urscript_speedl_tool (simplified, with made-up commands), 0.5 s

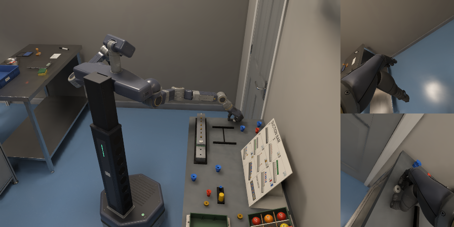R 445 1175 1608, 0 100 0, 100 -1 -10, 18, tips 17 24 106, 17 70 108, 6 44 74, -10 40 66, -21 39 59. L -471 951 2038, 0 100 0, 0 0 -100, 96, tips 15 12 123, 21 -106 124, 4 -106 125, -13 -107 122, -28 -104 102. Base. Camera 2023, -1 56 83, 100 2 0

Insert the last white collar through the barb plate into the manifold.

right: speedl(in_tool([0.000, 0.000, 0.000, 0.00, 0.00, 0.00]), a=5)
right: rq_move(235)
right: set_thumb([0.002, 0.006, 0.000])
right: set_index([0.003, -0.013, 0.000])
right: set_middle([0.000, 0.000, 0.000])
right: set_ring([0.000, 0.000, 0.000])
right: set_little([0.000, 0.000, 0.000])
left: speedl(in_tool([0.000, 0.000, 0.000, 0.00, 0.00, 0.00]), a=5)
left: rq_move(0)
left: set_thumb([0.000, 0.000, 0.000])
left: set_index([0.000, 0.000, 0.000])
left: set_middle([0.000, 0.000, 0.000])
left: set_ring([0.000, 0.000, 0.000])
left: set_little([0.000, 0.000, 0.000])
set_base([0.000, 0.000, 0.000])
